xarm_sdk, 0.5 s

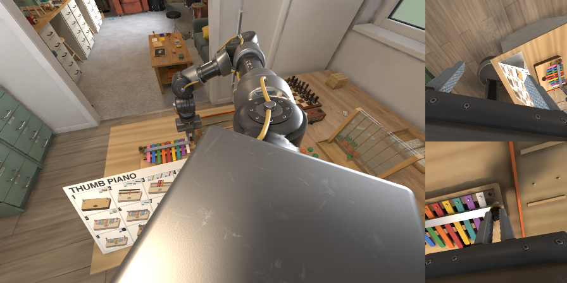R 387 -494 880, 0 0 -100, -78 -62 0, 13. L 624 108 1279, 0 0 -100, 0 -100 0, 110. Head -66 52. Camera 81 -69 1499, 25 -56 -79, -91 -41 0
right.set_servo_cartesian([387.4, -494.3, 880.3, -180.0, 0.1, -51.4])
right.set_gripper_position(101)
left.set_servo_cartesian([624.1, 108.3, 1279.2, 180.0, 0.0, 0.0])
left.set_gripper_position(850)
head.move(-66.1, 51.9)

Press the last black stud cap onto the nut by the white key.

right.set_servo_cartesian([388.2, -495.4, 884.4, -180.0, 0.1, -51.4])
right.set_gripper_position(1)
left.set_servo_cartesian([624.1, 107.9, 1279.4, 180.0, 0.0, 0.0])
head.move(-65.9, 51.9)
